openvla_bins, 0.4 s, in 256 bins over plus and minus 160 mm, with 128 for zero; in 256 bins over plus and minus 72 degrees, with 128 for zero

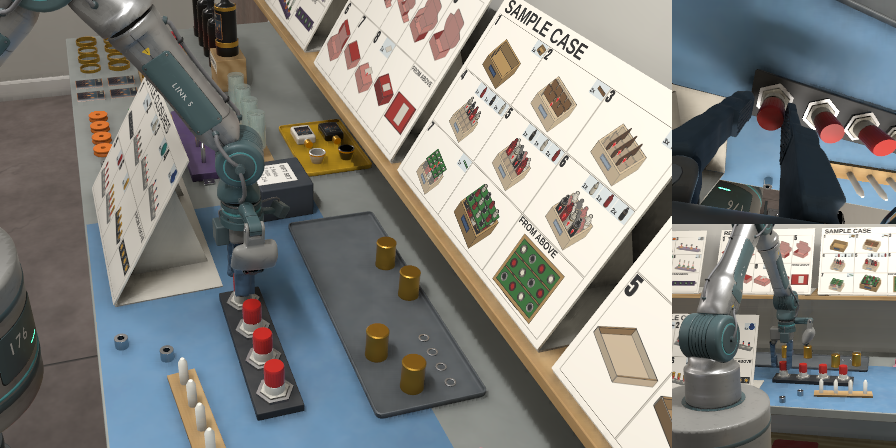R -155 106 1344, -3 84 54, 31 52 -80, 38. Base. Camera 881, 2 -84 -54

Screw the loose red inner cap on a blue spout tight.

134 127 132 130 76 95 107 128 128 128
